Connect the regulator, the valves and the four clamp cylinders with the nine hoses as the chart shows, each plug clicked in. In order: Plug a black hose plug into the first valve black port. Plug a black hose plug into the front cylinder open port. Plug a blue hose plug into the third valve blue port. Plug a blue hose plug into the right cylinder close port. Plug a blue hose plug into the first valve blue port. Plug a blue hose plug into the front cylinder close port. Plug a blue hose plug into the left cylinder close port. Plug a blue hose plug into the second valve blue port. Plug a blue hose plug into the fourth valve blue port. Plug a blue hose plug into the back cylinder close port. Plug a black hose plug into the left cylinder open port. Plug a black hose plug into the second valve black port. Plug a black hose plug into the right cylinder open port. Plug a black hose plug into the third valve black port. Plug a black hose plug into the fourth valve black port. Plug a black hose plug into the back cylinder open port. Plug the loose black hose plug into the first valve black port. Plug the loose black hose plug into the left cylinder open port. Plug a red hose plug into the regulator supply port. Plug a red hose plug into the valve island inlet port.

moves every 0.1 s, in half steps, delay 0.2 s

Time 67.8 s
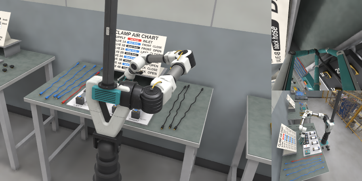C529 R489731686467579552478547415011t500488698i511506698m490505698e577642597

Rt500522490i468483483m529483484
Ri468482484m529484485
R496498498t500519492i468482483
Rm529484485
hold
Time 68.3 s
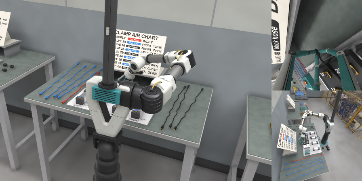C529 R489731687467579552478547415008t500491696i511507697m492505697e577642597

hold
hold
hold
Rm530485485
hold
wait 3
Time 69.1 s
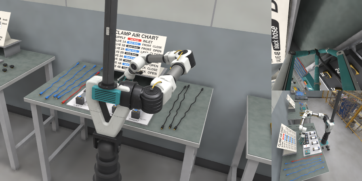C529 R488731686467579552478547415008t500491696i511507697m492505697e577642597

hold
Rt500518493i467482482m530486484
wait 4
Ri466482482m530487484
hold
hold
hold
